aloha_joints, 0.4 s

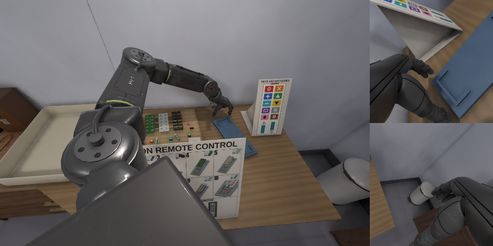R joints 123 49 -98 114 83 -81 66, 506 -161 379, 0 0 -100, 100 0 0, 81, tips 13 -10 103, 18 89 104, 3 89 105, -11 90 102, -24 88 86. L joints 88 63 -116 83 102 -27 -15, 566 365 61, -1 1 -100, -89 45 2, 72, tips 13 2 105, 20 -82 106, 6 -84 106, -8 -34 55, -18 -33 50. Torso joints 693. Base. Head 53 49. Camera 101 62 600, 39 52 -76, 80 -61 0
[1.534, 1.108, -2.022, 1.444, 1.789, -0.466, -0.269, 0.90, 0.013, 0.002, 0.105, 0.020, -0.082, 0.106, 0.006, -0.084, 0.106, -0.008, -0.034, 0.055, -0.018, -0.033, 0.050, 2.140, 0.857, -1.708, 1.989, 1.443, -1.413, 1.147, 1.00, 0.013, -0.010, 0.103, 0.018, 0.089, 0.104, 0.003, 0.089, 0.105, -0.011, 0.090, 0.102, -0.024, 0.088, 0.086, 0.693, 0.000, 0.000, 0.000, 0.920, 0.861]

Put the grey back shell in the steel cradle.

[1.561, 1.410, -1.939, 1.611, 1.887, -0.738, -0.655, 0.83, 0.013, 0.000, 0.104, 0.020, -0.079, 0.105, 0.006, -0.078, 0.105, -0.008, -0.034, 0.056, -0.018, -0.033, 0.051, 2.140, 0.856, -1.709, 1.988, 1.443, -1.413, 1.147, 1.00, 0.013, -0.010, 0.103, 0.018, 0.089, 0.104, 0.003, 0.089, 0.105, -0.011, 0.090, 0.102, -0.024, 0.088, 0.086, 0.693, 0.000, 0.000, 0.000, 0.920, 0.861]
